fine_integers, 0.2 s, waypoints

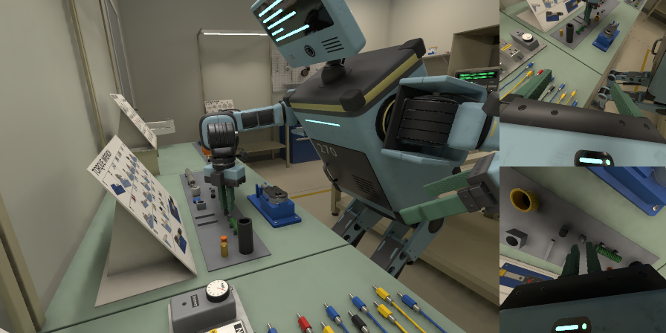R 480 -19 50, 0 0 -100, -67 74 0, 14. L 274 405 195, 34 -75 -58, -91 -41 0, 110. Base. Camera 631 651 368, -31 -91 -28, -94 34 -6
48047,-1895,4976,11284,-29294,13,1392,27428,40546,19508,20273,-13173,10563,11000,0,0,0

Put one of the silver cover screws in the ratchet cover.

48038,-1898,4707,11256,-29307,13,1392,27410,40569,19498,20381,-13108,10480,11000,14,-38,0
